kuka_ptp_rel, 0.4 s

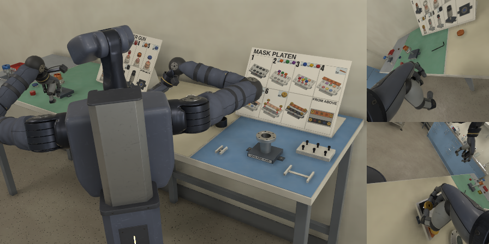R joints 80 54 -73 109 106 -69 -32, 467 -138 64, 0 0 -100, 9 100 0, 10, tips 18 29 107, 18 63 108, 7 45 62, -10 42 56, -22 42 51. L joints 73 52 -52 100 64 -84 29, 600 271 120, 0 0 -100, -99 17 0, 26, tips 16 -18 107, 16 -76 108, 6 -43 74, -10 -40 66, -21 -39 59. Torso joints 554. Base. Camera -1040 -32 785, 88 -13 -45, -17 -98 -5

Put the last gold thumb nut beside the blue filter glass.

R: PTP_REL {A1 -0.27, A2 0.40, A3 -0.19, A4 0.63, A5 -0.77, A6 0.74, A7 1.11}
R: GRIP(0.0)
L: GRIP(26.8)
